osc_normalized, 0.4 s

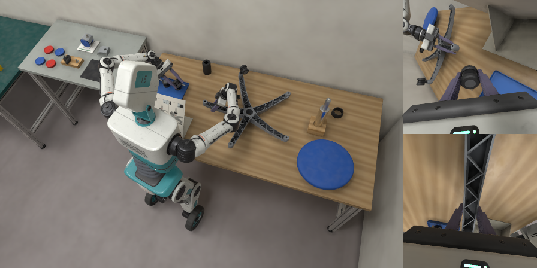R 550 -69 79, -16 43 -89, -94 -33 0, 38. L 541 193 186, 4 -69 -72, -70 50 -51, 49. Base. Camera -418 -763 1806, 38 33 -87, 53 -84 -9

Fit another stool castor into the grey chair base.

[0.188, 0.029, 0.060, 0.047, 0.016, -0.211, 0.56, 0.035, -0.177, 0.052, -0.122, 0.313, 0.281, 0.38, 0.000, 0.000, 0.000]
